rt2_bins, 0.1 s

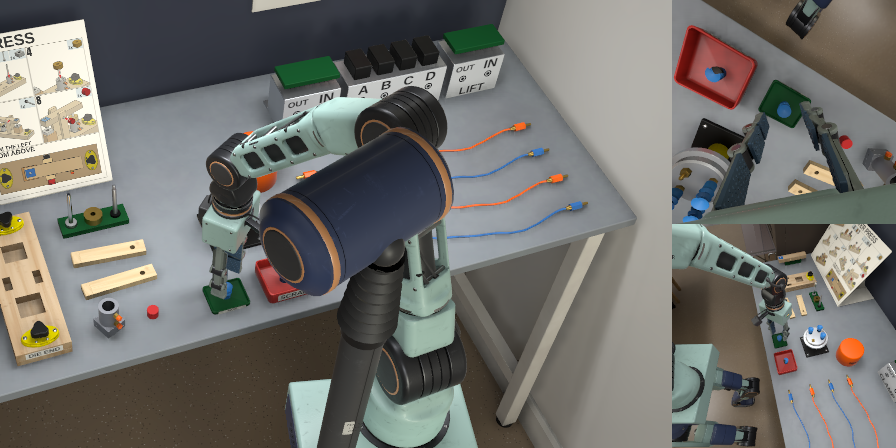R 347 231 913, 0 0 -100, -85 52 0, 48. Base. Camera -798 423 2427, 62 -20 -76, -17 -98 12

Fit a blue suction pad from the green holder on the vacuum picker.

0 128 127 123 128 128 128 192 128 128 128
